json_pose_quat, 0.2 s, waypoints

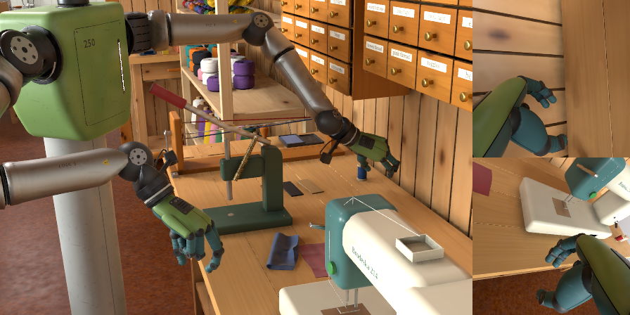R 470 -266 125, 1 1 -100, 100 0 1, 44, tips 15 17 124, 24 76 125, 6 76 125, -10 40 66, -21 39 59. L 680 468 67, 12 62 -77, -98 18 -1, 52, tips 15 -13 125, 24 -80 126, 7 -80 125, -10 -40 66, -21 -39 60. Camera 941 -1114 663, -39 86 -33, 92 39 -4
{"right": {"position": [0.470, -0.266, 0.125], "rotation": [0.000, -0.707, -0.707, -0.005], "gripper": 0.044, "thumb": [0.015, 0.017, 0.124], "index": [0.024, 0.076, 0.125], "middle": [0.006, 0.076, 0.125], "ring": [-0.010, 0.040, 0.066], "little": [-0.021, 0.039, 0.059]}, "left": {"position": [0.680, 0.468, 0.067], "rotation": [0.261, -0.604, 0.722, 0.214], "gripper": 0.052, "thumb": [0.015, -0.013, 0.125], "index": [0.024, -0.080, 0.126], "middle": [0.007, -0.080, 0.125], "ring": [-0.010, -0.040, 0.066], "little": [-0.021, -0.039, 0.060]}}

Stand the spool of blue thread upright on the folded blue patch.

{"right": {"position": [0.470, -0.266, 0.124], "ring": [-0.010, 0.041, 0.066], "little": [-0.021, 0.040, 0.059]}, "left": {"position": [0.660, 0.480, 0.068], "gripper": 0.053, "thumb": [0.015, -0.013, 0.124], "little": [-0.021, -0.039, 0.059]}}
